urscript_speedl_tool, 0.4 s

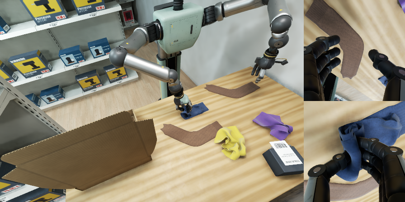R 138 755 571, 30 95 0, 95 -30 7, 9, tips 0 -12 143, 23 12 145, 0 15 146, -23 12 145. L 602 624 686, 0 100 0, -42 0 -91, 50, tips 0 35 145, 23 -33 147, 0 -33 146, -23 -33 147. Base. Camera 805, -9 74 66, 99 12 0

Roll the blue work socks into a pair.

speedl(in_tool([0.004, 0.036, -0.009, 0.58, 0.01, -0.25]), a=5) # right
rq_move(255) # right
set_thumb([0.000, 0.000, 0.000]) # right
set_index([0.000, 0.000, 0.000]) # right
set_middle([0.000, 0.000, 0.000]) # right
set_ring([0.000, 0.000, 0.000]) # right
speedl(in_tool([0.001, -0.001, 0.000, 0.00, 0.00, 0.00]), a=5) # left
rq_move(154) # left
set_thumb([0.000, 0.000, 0.000]) # left
set_index([0.000, 0.000, 0.000]) # left
set_middle([0.000, 0.000, 0.000]) # left
set_ring([0.000, 0.000, 0.000]) # left
set_base([0.000, 0.000, 0.000])
